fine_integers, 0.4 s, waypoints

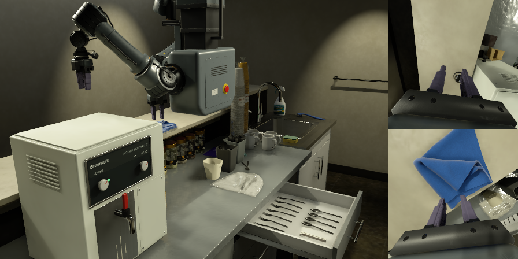R 338 -86 1224, 0 0 -100, -46 -89 0, 36. L 443 289 1432, 0 0 -100, -100 6 0, 36. Base. Camera -846 1318 1667, 54 -80 -27, -83 -56 -2
33817,-8566,122369,30533,-7387,-15,3578,44268,28934,143169,21525,-22820,7,3614,0,0,0

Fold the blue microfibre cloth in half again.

35851,-9926,121747,31432,-718,10,4236,44271,28908,143179,21538,-22821,0,3614,-8,-3,1
